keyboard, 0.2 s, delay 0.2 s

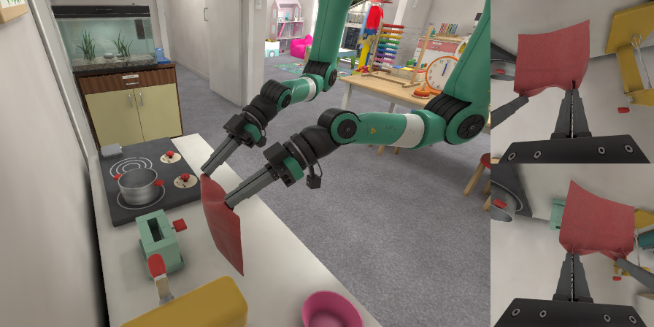R -80 329 503, -64 52 -56, 66 0 -75, 2. L -21 330 399, -81 52 -27, 31 -1 -95, 2. Base. Camera 540, 1 53 85, 100 -1 0

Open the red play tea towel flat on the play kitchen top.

R> d20 f23 w11 i1 l2 x2 L> d20 f23 w12 i1 l2 x2
